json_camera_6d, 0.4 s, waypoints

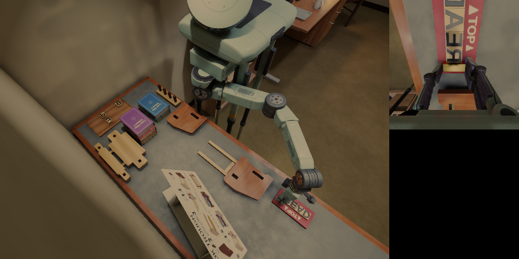R 423 312 928, 2 54 84, -67 63 -38, 47. Base. Camera 1004, -2 -53 -85
{"arm": {"position": [0.423, 0.312, 0.928], "rotation": [0.738, 0.560, -0.377, -0.675, 0.630, -0.384], "gripper": 0.047}, "base": [0.000, 0.000, 0.000]}

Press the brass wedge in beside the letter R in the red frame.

{"arm": {"position": [0.423, 0.310, 0.927], "rotation": [0.743, 0.559, -0.367, -0.669, 0.612, -0.422], "gripper": 0.036}, "base": [0.000, 0.000, 0.000]}
